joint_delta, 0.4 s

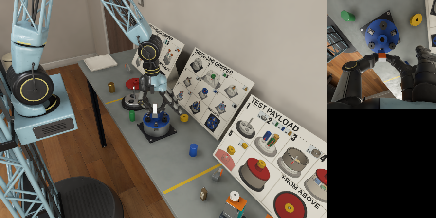R joints -10 17 -32 133 15 31 -7, 496 -153 149, 3 -3 -100, 89 -46 4, 11, tips 0 -18 175, 30 99 175, 0 16 178, -30 108 171. Torso joints 537. Camera 153 -910 784, 36 71 -61, 89 -45 0

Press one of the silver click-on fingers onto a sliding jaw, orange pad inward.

R510508502500505493491490t500528486i500500500m500457474r500500500
